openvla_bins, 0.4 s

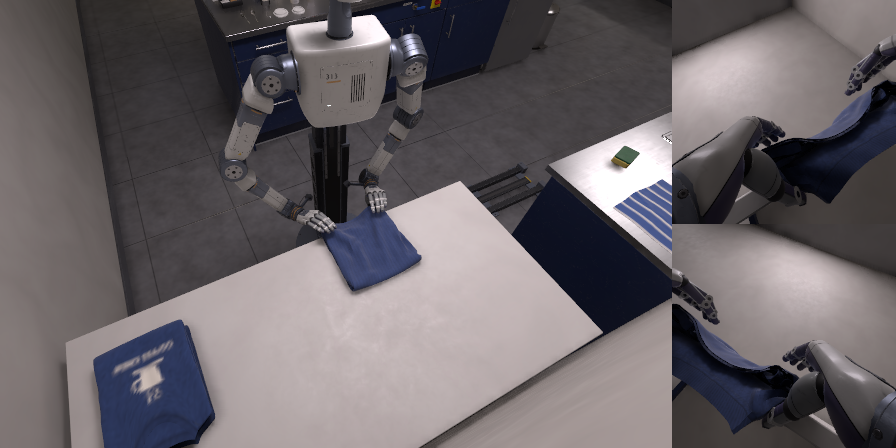R -27 28 1418, 70 71 -5, 29 -35 -89, 87, tips 15 -2 126, 21 98 126, 4 101 126, -13 97 122, -28 98 106. L 152 -41 1476, 9 97 -24, -3 24 97, 87, tips 15 3 125, 21 -98 126, 4 -99 125, -13 -98 122, -28 -99 105. Base. Camera 1183, 0 -59 -81

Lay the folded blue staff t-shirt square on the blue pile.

127 124 125 128 128 128 221 128 129 127 128 126 127 128 123 128 128 125 128 128 126 129 127 124 124 128 128 128 211 128 125 128 128 131 128 128 131 128 128 131 128 128 130 129 128 128 128
